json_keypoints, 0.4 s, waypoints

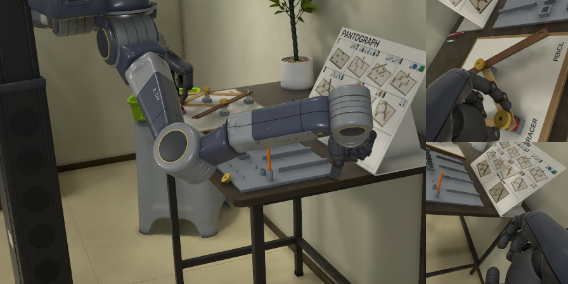R 360 -522 134, 6 30 -95, 70 67 26, 16, tips 18 25 107, 17 68 108, 6 43 74, -10 40 66, -22 39 60. L 420 362 68, 1 0 -100, -68 73 -1, 5, tips -2 -33 124, 30 -60 126, 6 -44 69, -10 -42 62, -21 -40 56. Base. Camera -366 -1539 629, 40 86 -33, 90 -44 -6
{"right": {"points": [352.4, -558.0, 247.9, 347.1, -533.8, 129.2, 372.1, -509.9, 138.3], "thumb": [17.6, 25.0, 106.7], "index": [17.3, 68.3, 108.3], "middle": [5.7, 43.2, 74.3], "ring": [-9.8, 39.8, 65.6], "little": [-21.7, 38.6, 60.0]}, "left": {"points": [419.5, 362.0, 188.4, 411.9, 370.7, 68.3, 428.7, 352.7, 68.5], "thumb": [-1.8, -32.7, 124.3], "index": [30.4, -60.2, 126.0], "middle": [6.4, -44.4, 69.5], "ring": [-10.2, -42.0, 61.8], "little": [-21.3, -40.2, 56.4]}, "base": [0.0, 0.0, 0.000]}

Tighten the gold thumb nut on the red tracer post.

{"right": {"points": [352.1, -558.0, 248.0, 346.7, -533.9, 129.2, 372.0, -509.8, 138.5], "thumb": [17.6, 24.9, 106.7], "index": [17.3, 68.3, 108.2], "middle": [5.7, 43.2, 74.4], "ring": [-9.9, 39.7, 64.9], "little": [-21.2, 39.3, 59.6]}, "left": {"points": [419.4, 361.8, 188.5, 408.6, 373.9, 68.4, 431.8, 349.1, 68.6], "thumb": [15.6, -28.0, 123.5], "index": [14.9, -65.0, 125.1], "middle": [6.4, -44.4, 69.6], "ring": [-10.2, -41.9, 61.7], "little": [-20.9, -40.2, 56.6]}}
